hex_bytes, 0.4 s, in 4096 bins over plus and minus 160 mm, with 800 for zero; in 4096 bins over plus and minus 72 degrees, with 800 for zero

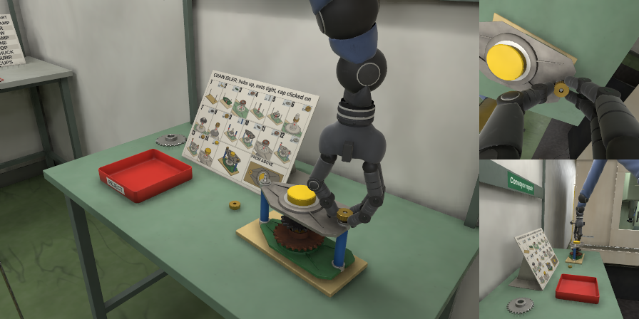R 192 407 621, 0 100 0, 91 0 -41, 17, tips 0 -19 176, 15 19 177, -15 22 178. Base. Camera 562, 0 44 90, 100 0 0

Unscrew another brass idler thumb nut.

8038137FE8007F59F7DBF8006F98608008C783D800905850800800800
